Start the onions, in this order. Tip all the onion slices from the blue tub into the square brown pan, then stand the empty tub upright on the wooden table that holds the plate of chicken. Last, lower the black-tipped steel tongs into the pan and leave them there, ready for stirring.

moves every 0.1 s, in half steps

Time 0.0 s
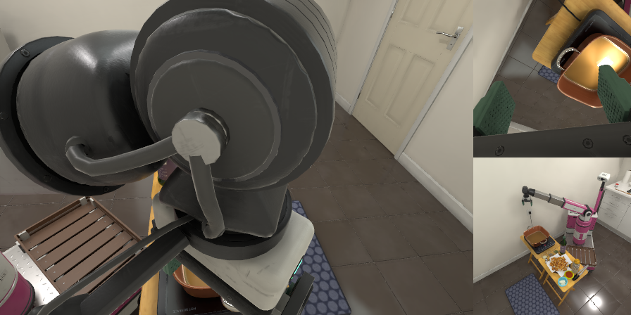C539 R502562277499600500419500559094e481522286

R499496502
R499502517501502498500
R497510542501506498500
R495520576503512497500
R493528606504516495500
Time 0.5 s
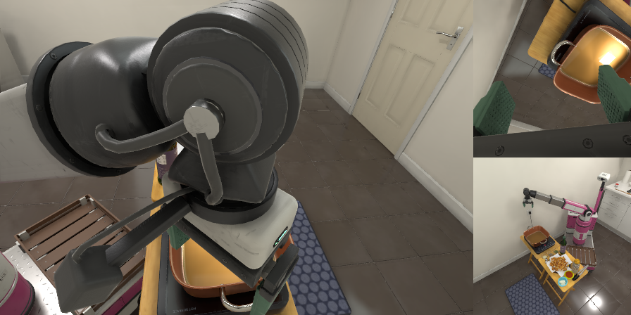C539 R502565288501600502423500563094e479525292

R493534621505518494500
R494536627507518495500
R494536627508518494500
R494536627508518494500
R494536627505520494500
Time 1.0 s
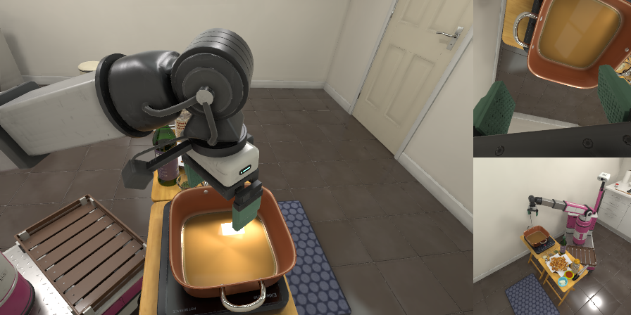C539 R500575320507600506434500575094e474534318

R494536627507520495500
R494536627507518495500
R495536626507518495500
R495534626507518495500
R492534626507520495500
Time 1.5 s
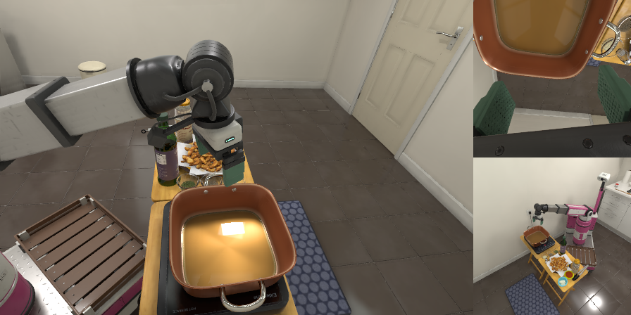C539 R499585351512599509448499585094e470544345

R494534627507520498500
R494532627506518499500
R494530627506518502500
R492530626506518502500
R494530627506518505500
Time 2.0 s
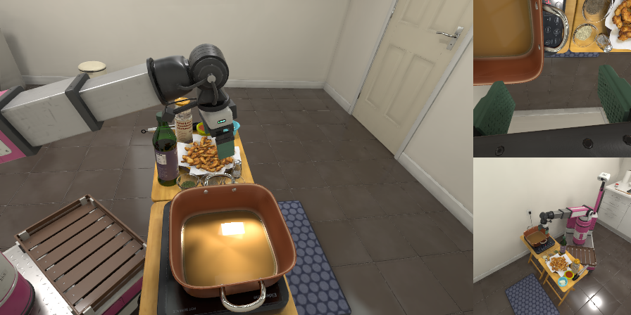C539 R497594384513598511463495593094e467552372

R494530627506518505500
R494530627505518507500
R494530627505518507500
R494528627505518507500
R493528629506518505500
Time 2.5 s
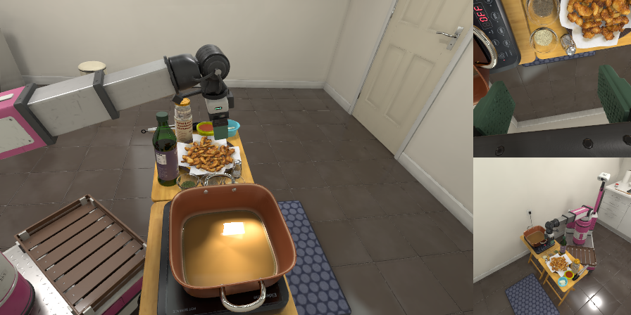C539 R495602416510599513479489597094e467559399

R493530629506518505500
R494528627505518507500
R492528626506518508500
R494530627506518508500
R494530627505518507500
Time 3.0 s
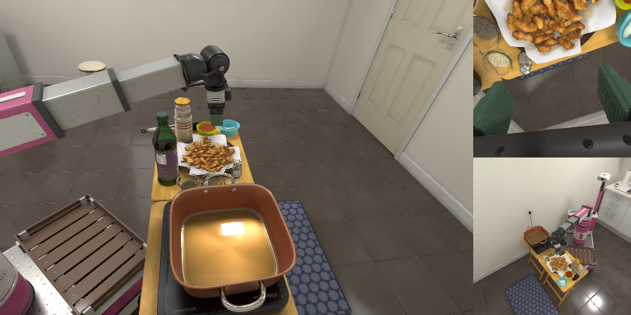C539 R493610449506599516496484599094e468566427

R494528627505516507500
R492530626506516505500
R494534624506518505500
R495540623505518507500
R496548618505518507500
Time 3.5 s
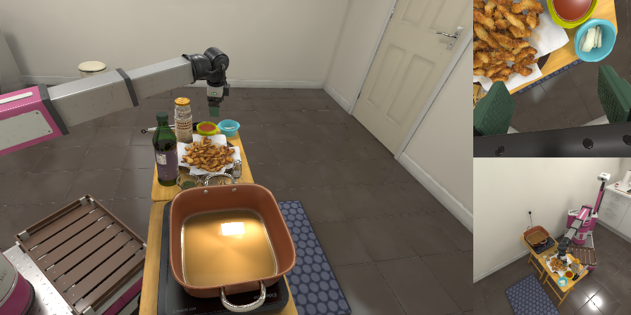C539 R492620481504598519512481597094e469574455

R495552597505514504500
R496554564503508503500
R497538532502504501500
R500518513
hold
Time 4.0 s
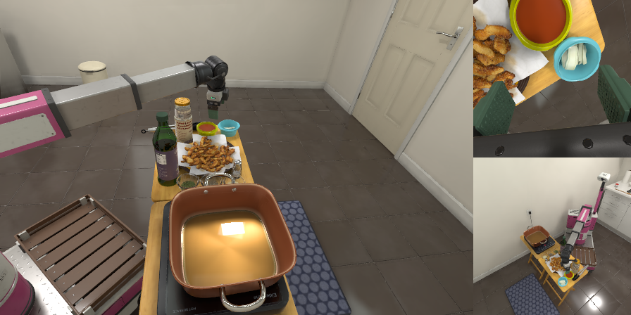C539 R491630493504598520519480596094e469583468

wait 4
R501496498
hold
hold
hold
R507516504500502500486
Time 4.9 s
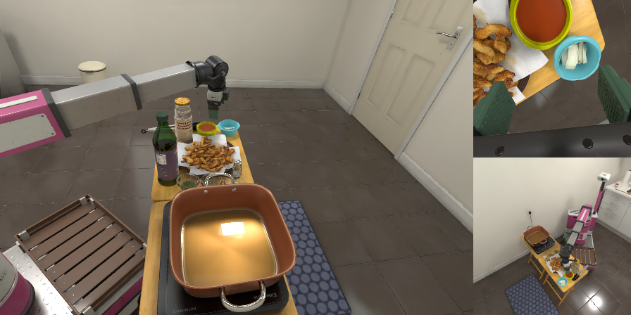C539 R491629492504598520518479596094e469583467

R521536507500504500460
R535562511500506500460
R544576513500508500475
R541582513500508500500
R531574513501506498500
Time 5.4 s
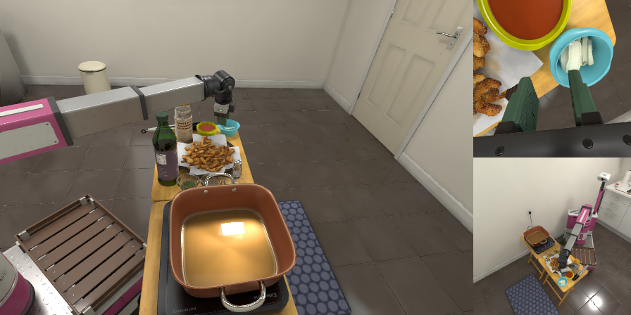C539 R499645495505598520524479595036e477597470

R518562512
R510550510500502500500
R504538508
R501526506
R499514504
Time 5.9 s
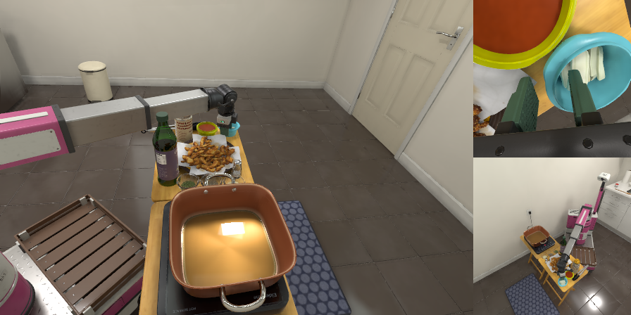C539 R502658497505598520525479594036e479608472

hold
hold
R500498500500500500464
hold
R500498500
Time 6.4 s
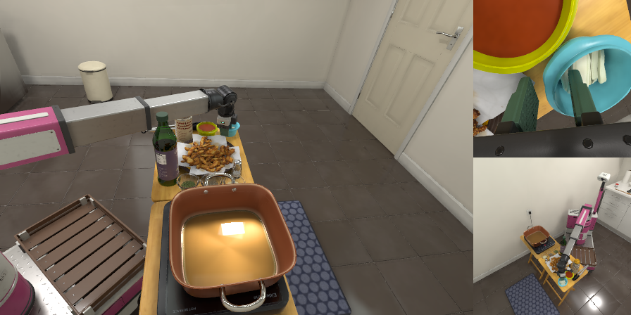C539 R502659497505598520525479594025e479609473

hold
hold
hold
hold
hold
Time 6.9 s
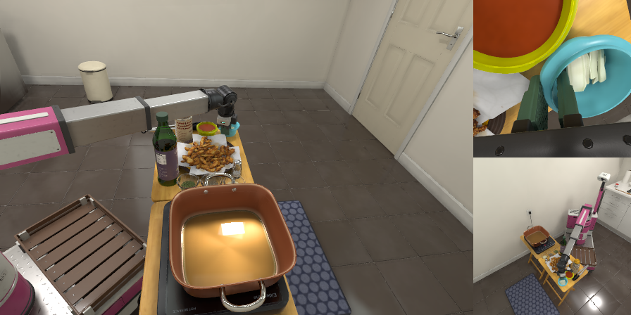C539 R502659497505598520525479595014e479609473

hold
hold
hold
R499498502
hold
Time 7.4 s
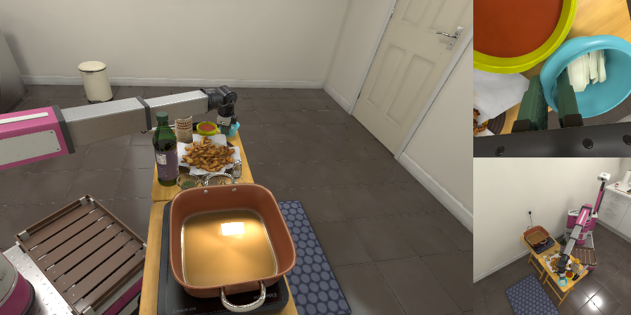C539 R502658497505598520525479595014e479609473

hold
hold
hold
hold
R502478501
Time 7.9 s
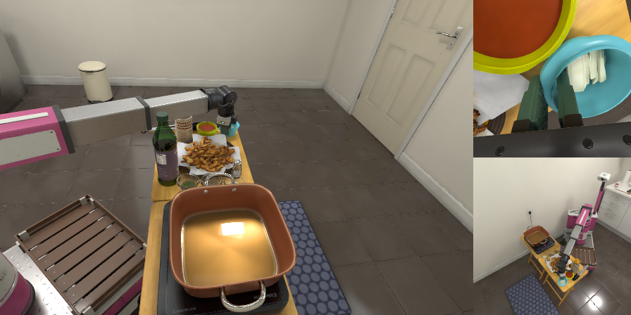C539 R502659497505598520525479595014e479609473

R502452501
R504424501
R504410501
R504416501
R502438501
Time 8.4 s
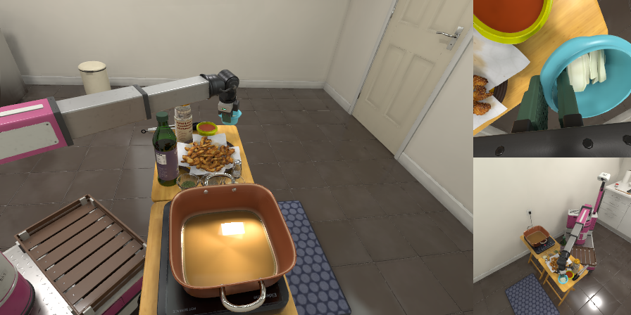C539 R503641498505598520525479594014e480594473

R502468501
hold
hold
R500498500
R498494499
R496478483498498499500
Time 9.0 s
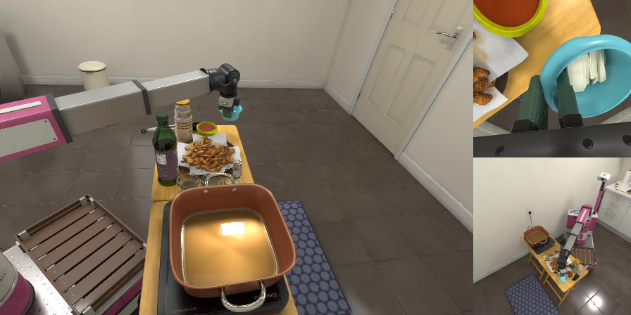C539 R503637498505598520525479595014e480590473

R491458464
R483432439497496500500
R479416421496496502500
R480410408494494501500
R482418402494494501500
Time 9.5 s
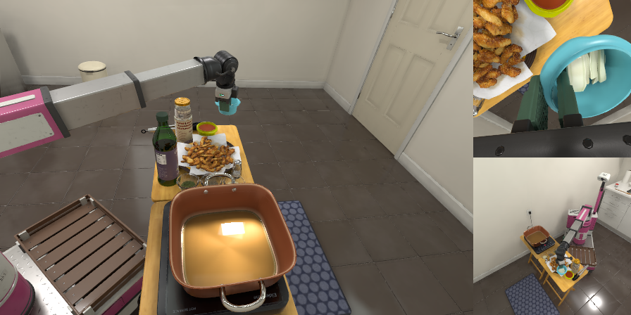C539 R499620482504598518522482596014e476575459

R486432390494494501500
R491446381493494499500
R495464374493494499500
R499474372492492501500
R501486369492492501500
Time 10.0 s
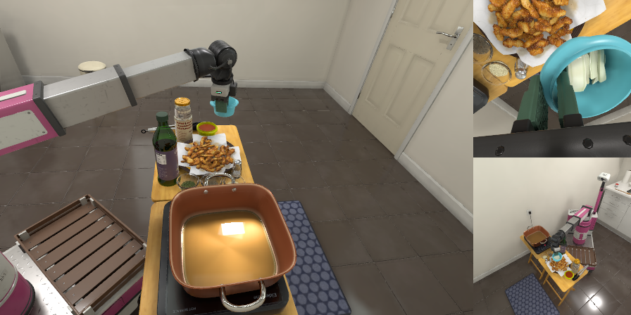C539 R497608451503599513516487598014e473564433

R504494369492492501500
R504498369493492499500
R507498369493492499500
R506498370492494501500
R506498370492494501500
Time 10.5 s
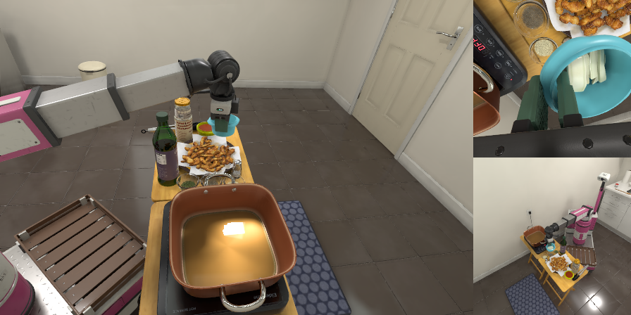C539 R498607417502600507509493599014e474563405

R506498370493492499500
R506498367493492499500
R504500369492492501500
R506500370492492501500
R506498370492492501500
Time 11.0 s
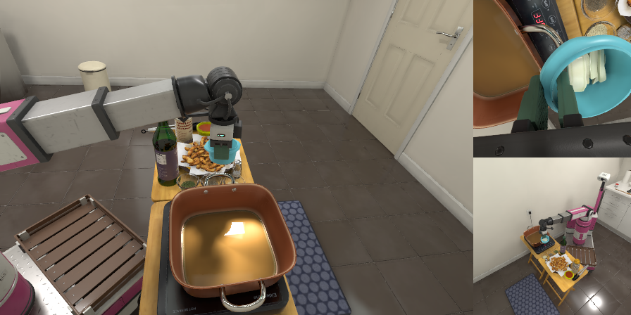C539 R500607383502600501502499600014e475563378

R507498369492494501500
R509498370492492501500
R513500371492492501500
R517502372493492499500
R523504371493494499500
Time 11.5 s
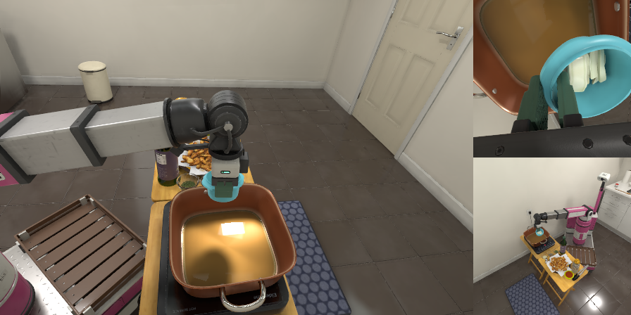C539 R503607349501600495496505600014e477564351

R530504372492494501500
R535506379492492501500
R534506401
R527504429496496499500
R515500463
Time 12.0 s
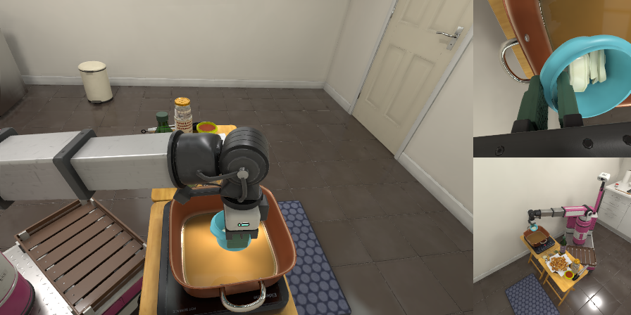C539 R510609321501600491490509599014e485565329

hold
hold
hold
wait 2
R499496504
hold
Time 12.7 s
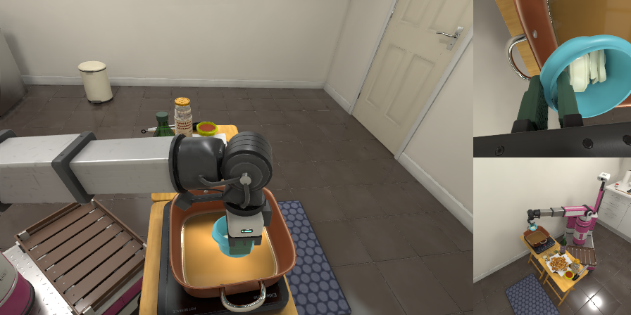C539 R511610320501599490490510599014e485565328

hold
hold
R500498503488500498500
R500502503476500498500
R499506502461500497500
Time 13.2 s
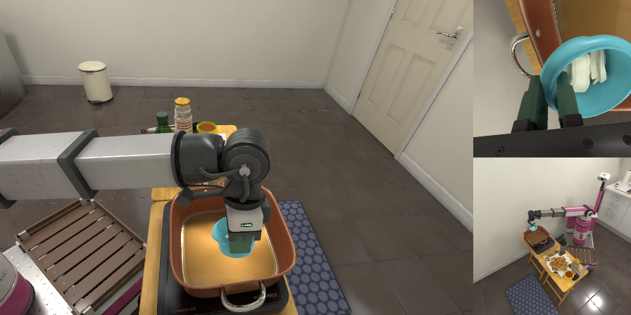C539 R511610320502598479490521597014e485566331

R499508502453500495500
R498508506447500495500
R500508510447500495500
R499508514447500495500
R497508516447500495500
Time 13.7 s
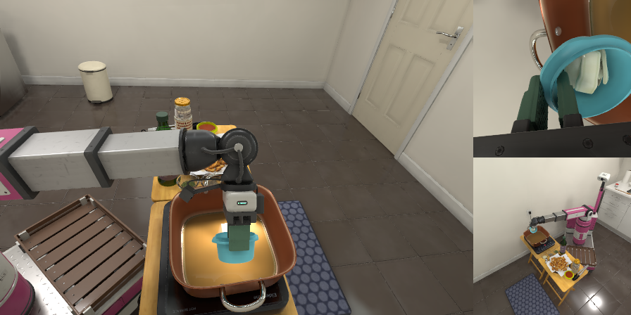C539 R510613322506578438492563577014e483576350

R496506520448500494500
R498504522451500493500
R497502523455500494500
R497502523457500496500
R498496524458500497500
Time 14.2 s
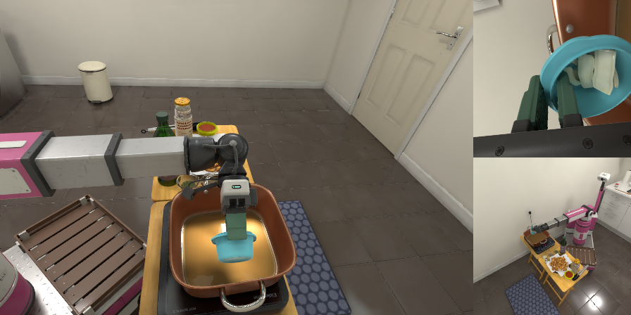C539 R510615327510546411496589545014e480591366

R497492526458500497500
R496484527460500495500
R494478529458500494500
R497470529457502496500
R497464529457502496500
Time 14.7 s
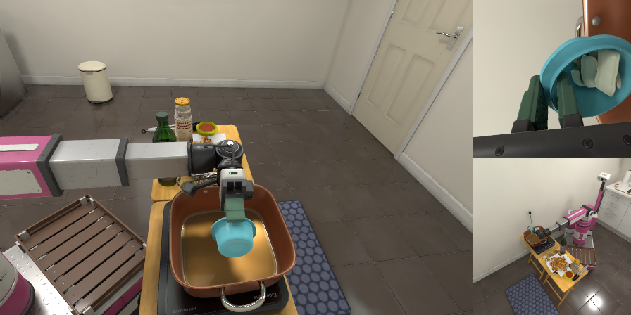C539 R509610334510510401499600510014e479603377

R497454529458500497500
R496444527458500497500
R497440526457500496500
R498442524460500495500
R498452519467500496500
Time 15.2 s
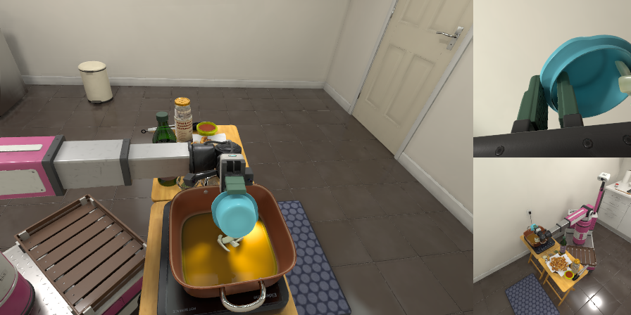C539 R509596340510474404503597474014e479607382

R499464514474500497500
R498480509
hold
hold
hold
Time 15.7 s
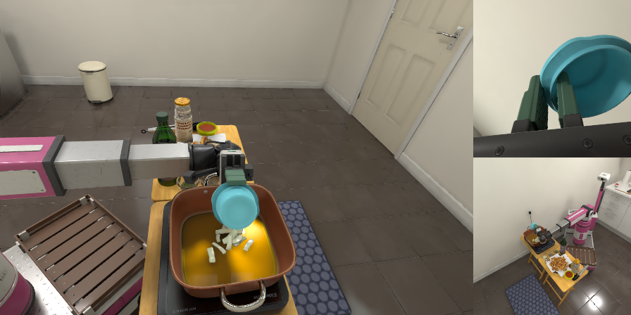C539 R508593342510466406504594466014e479608382

hold
hold
R500498497
hold
hold
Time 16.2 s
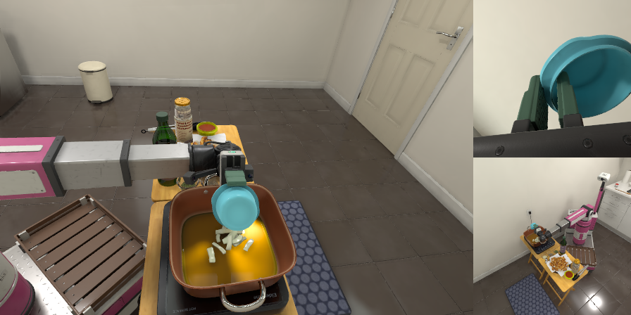C539 R508593341510466406504594466014e479608382

hold
R498498499510500500500
R499500494523500503500
R499502489540500505500
R500504487550500505500
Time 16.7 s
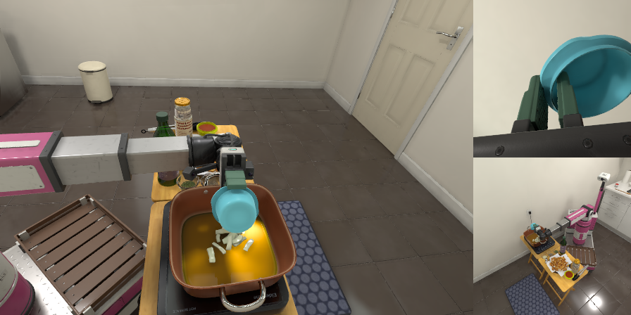C539 R508594339510486402502599486014e479602382

R499502489556500504500
R498504493559498504500
R492510509559496504500
R487516531557494500500
R476524571551490495500
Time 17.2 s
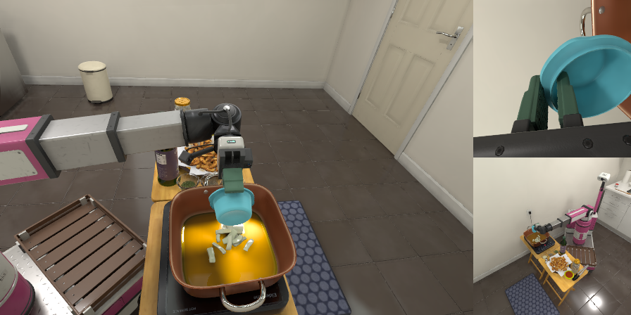C539 R507597342513536407499593536014e477583382

R468528605543488492500
R468526627540490492500
R476522636540496492500
R484516639541500495500
R490510642539504496500
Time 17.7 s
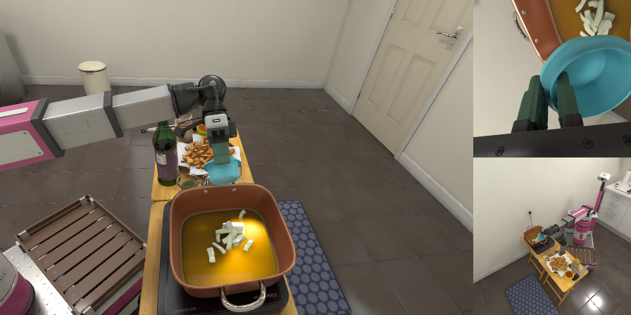C539 R500603375521565427502575566014e467576400

R493508641541506497500
R494506643541508497500
R495504641540508499500
R497504642540508499500
R497504642541508500500
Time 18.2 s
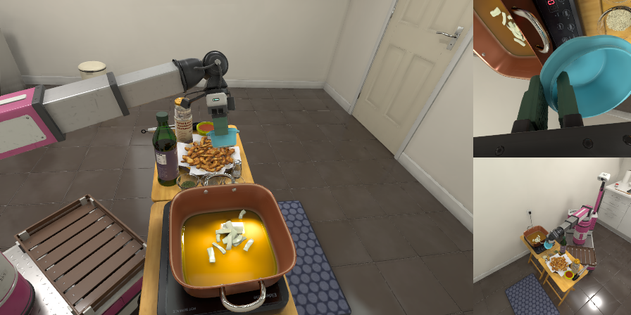C539 R499605411518586452508547588014e467568422

R496504644543508499500
R496504644541508497500
R497504645541508497500
R498504644541508500500
R500508642541508500500
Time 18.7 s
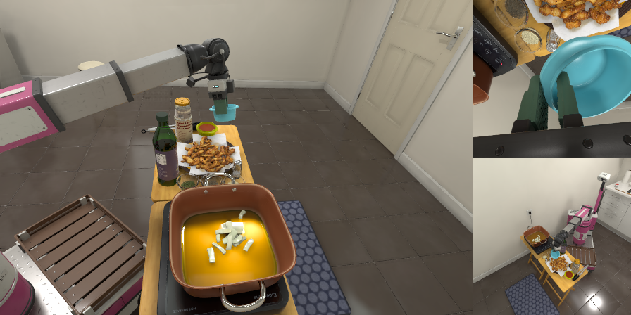C539 R497606448516597484515513598014e468563441

R501520641538508501500
R505532639536508501500
R510550630532506505500
R513568620528506507500
R519586603522506508500
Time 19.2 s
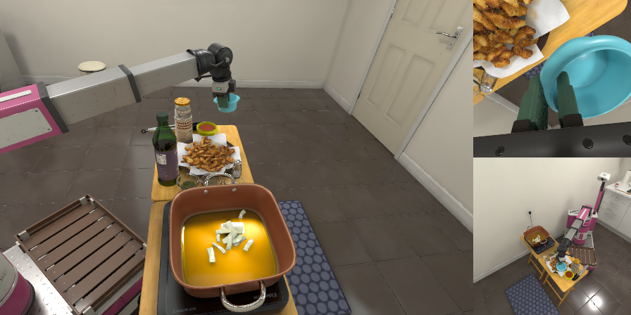C539 R499618481513599511521486597014e472571459

R522600590516504508500
R522610577512504510500
R519612565510502510500
R513606544505502507500
R508596525503502503500
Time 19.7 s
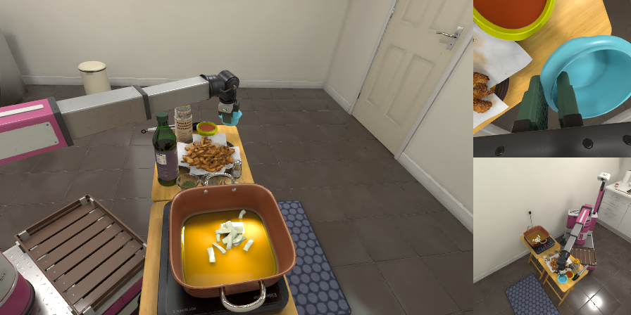C539 R503646497506598519525480595014e480595472

R502580510
R500564503
R499542502
R500522500500500500522
hold
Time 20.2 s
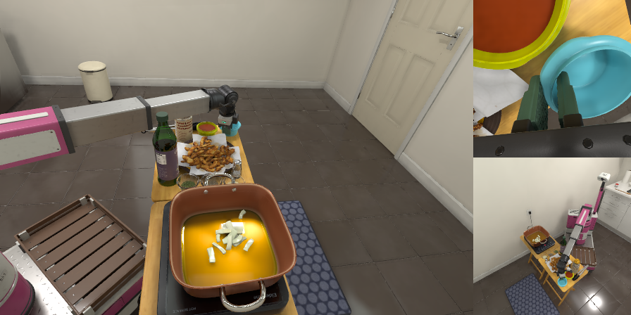C539 R504659498506598520525479594014e480609473

R500500500
hold
hold
hold
R500480497
R498458493
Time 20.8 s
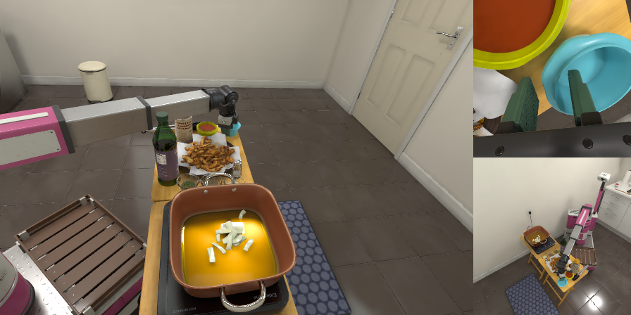C539 R504657498506598520525479594036e480608473

R490430490500498500500
R480408489500496500504
R469388493498494499500
R460382498496494499507
R443386503496492499500
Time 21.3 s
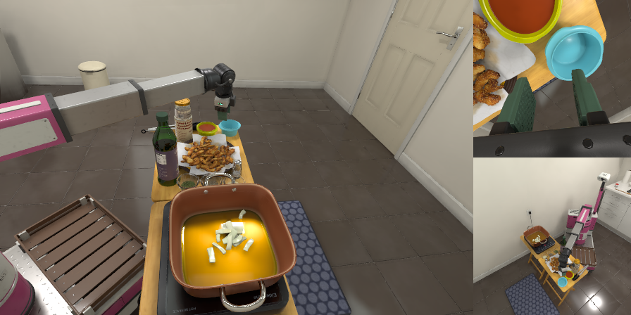C539 R498634496506598519522480596043e475587471

R428394503496488499509
R408414502493484499500
R392436502491482498510
R378460503491480498500
R371476503491478498510
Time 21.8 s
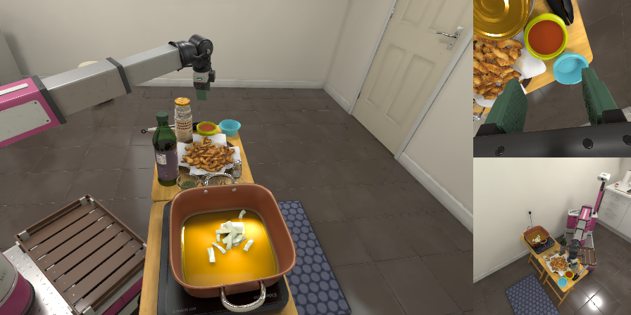C539 R474614496505599514508486599062e452569473

R368492503490478497500
R370500504490478497511
R371510503491478498500
R374522502491478498505
R381542503491480498500
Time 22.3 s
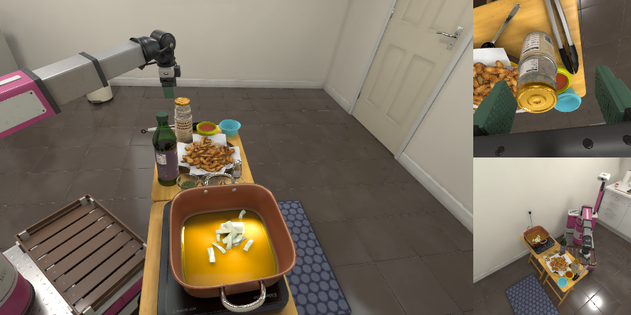C539 R440615497506600506488494599088e421570475

R391562504493482499504
R412584503494486498500
R432600501496488499500
R452590502497492500500
R469566500499494502500
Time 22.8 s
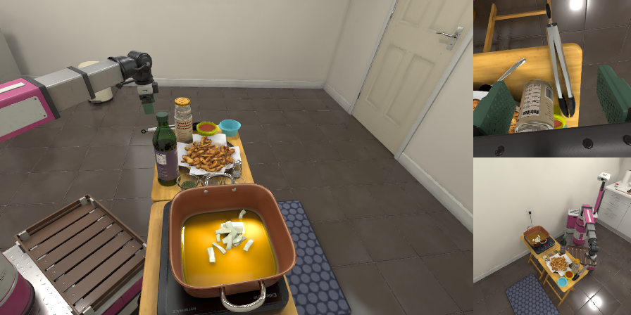C539 R419636497507600502476500597092e401589476

R483534502
hold
hold
hold
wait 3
R503498500
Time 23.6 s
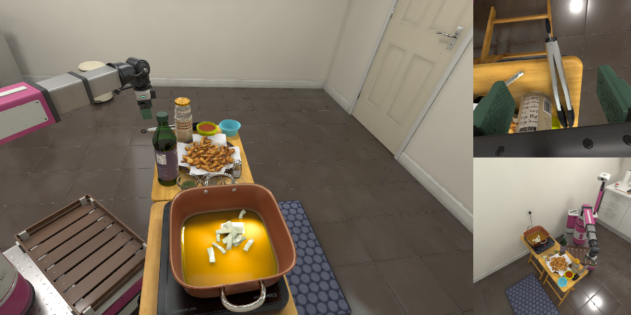C539 R417641497507600502475500597092e399593476

hold
hold
hold
R516514503500500497492
R535530508501500493472
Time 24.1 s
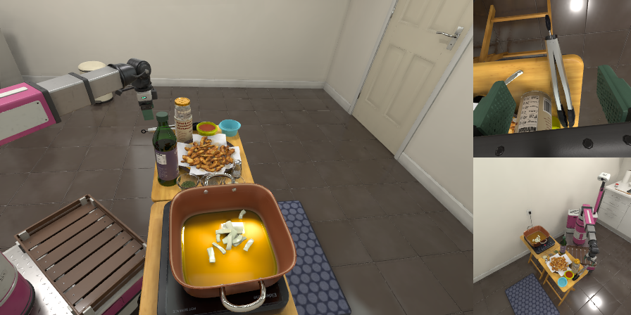C539 R419643498508600502475500597084e400594476

R557550516502500488500
R569562520503500487485
R564566519503500490500
R551562513504500493500
R532552508501500496500
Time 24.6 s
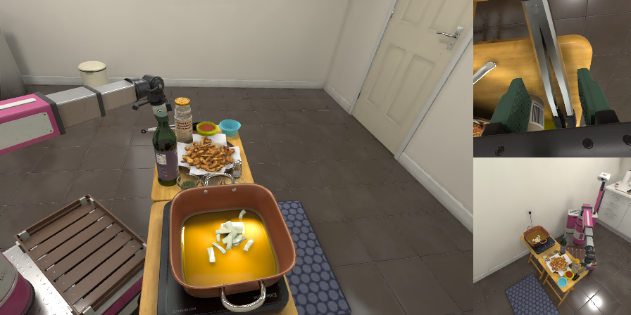C539 R434659502516599504475500597054e410607480

R517546504
R509536502
R504526501
R502512501
hold
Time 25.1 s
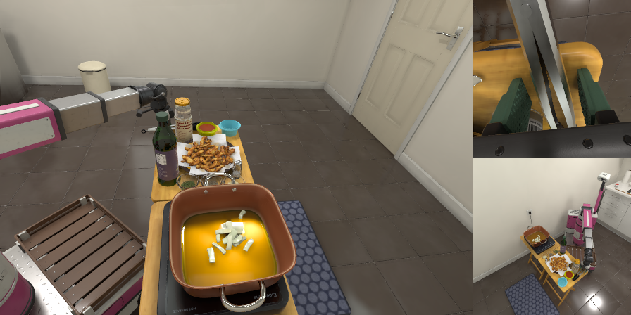C539 R435665502517599504475500597054e412615480

R502502501500500500460
R502502501501500498460
R502502501501500498460
R500502500500500500467
hold
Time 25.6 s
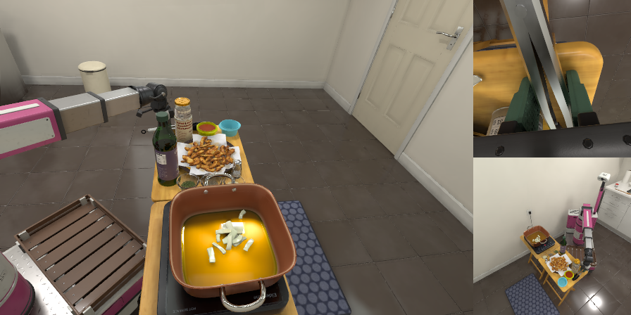C539 R435665502517599504475500597032e412615480

hold
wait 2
R495496506
R490486512
R487464515
R487442513
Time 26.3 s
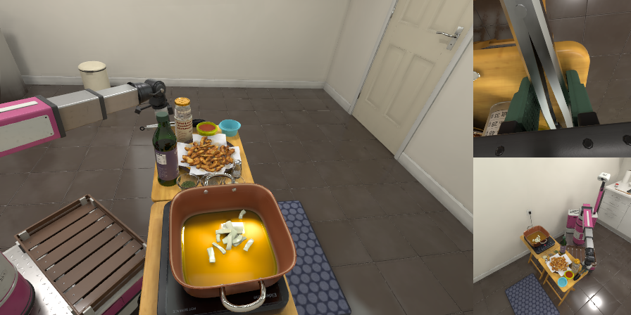C539 R433661505517599504475500597032e410612482

R488422505
R489416501
R491426498
R496446499
R498470499
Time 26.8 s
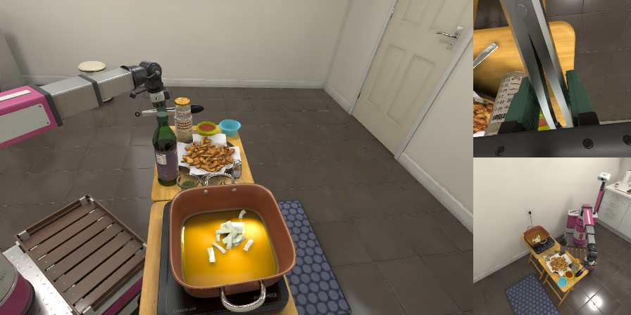C539 R431644505517599504475500597032e408597482

hold
hold
hold
hold
R501472498
